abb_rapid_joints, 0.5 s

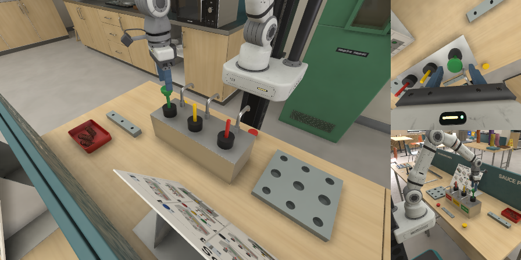R joints 11 23 106 0 52 14, 552 -98 261, 0 0 -100, -43 -90 0, 62. Torso joints 580. Base. Camera 903 322 556, -55 -46 -70, -63 78 -2
MoveAbsJ [11.4,22.7,105.7,0.3,51.8,13.9], vmax, fine, tool0;
g_MoveTo 62.1;
Set_torso [580.2];
Set_base [0.0,0.0,0.0];

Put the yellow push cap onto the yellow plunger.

MoveAbsJ [21.4,17.3,111.7,0.2,51.2,3.9], vmax, fine, tool0;
